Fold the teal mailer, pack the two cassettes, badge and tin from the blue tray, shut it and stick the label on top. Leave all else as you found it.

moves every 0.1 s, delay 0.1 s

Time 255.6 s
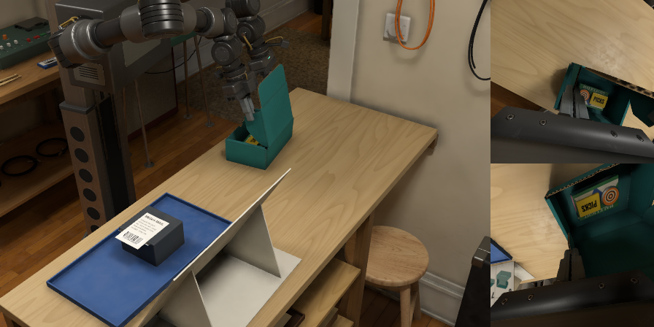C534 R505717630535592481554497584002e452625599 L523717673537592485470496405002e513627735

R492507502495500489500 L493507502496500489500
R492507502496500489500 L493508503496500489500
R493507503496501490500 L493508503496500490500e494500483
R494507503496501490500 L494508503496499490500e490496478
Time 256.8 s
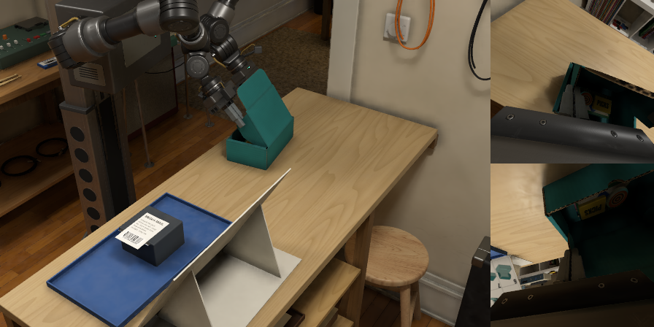C534 R500723633561573469552493585002e460626616 L518724675563573473469492405002e505627718

hold
hold
L499500500499502500514
L499500500497505500509
R499502501499501497500e503499513 L498501500495507499500
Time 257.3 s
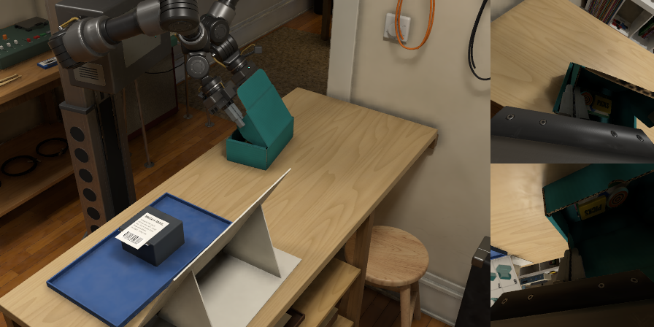C534 R500723633561573469552493585002e460626616 L518724675563572471467491406006e506628720

R498504501498501494500e507499526 L497503501493508498500e510508512
R497505502497500493500e510502537 L496505501492509497500
R497505502497500492500e510504540 L497506501492510496500
R497507501497500492500e510510547 L497508501494508495500
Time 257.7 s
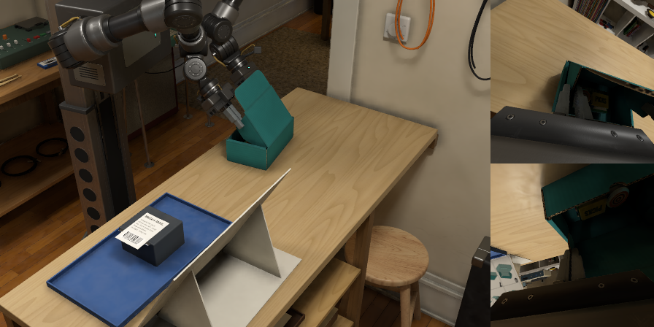C534 R499724633566567466552492585002e464627629 L517725675560567457456484412011e511632725

R497507501497500492500 L497508502496505495500
R497506501497500493500 L497506501497503495505
R496506501497500493500e505519541 L497506500498501495500
L498504500498500496500
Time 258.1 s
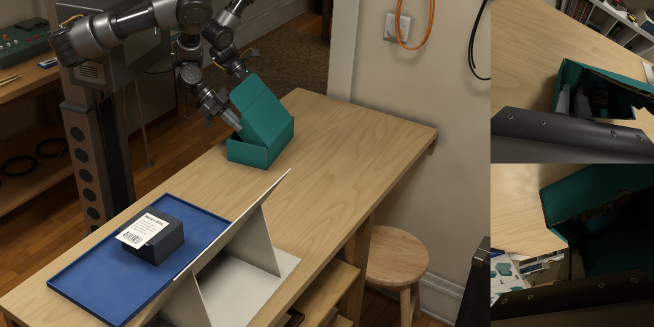C534 R498727634573558463551490585002e468633646 L516728676562560449448482416016e510637720

R499502501 L498503500499500498506
R500500500500500499500 L499501500500500499500
L500501499500500499510
hold
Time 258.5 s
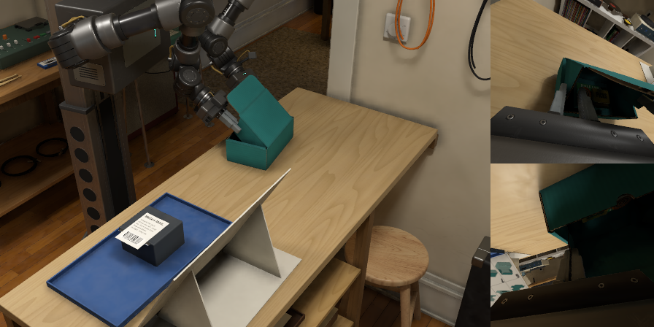C534 R497728634574555462551490586002e468635649 L515729676563558448448482417029e507638715

hold
hold
R500500500500500500514
R500500500500500500507
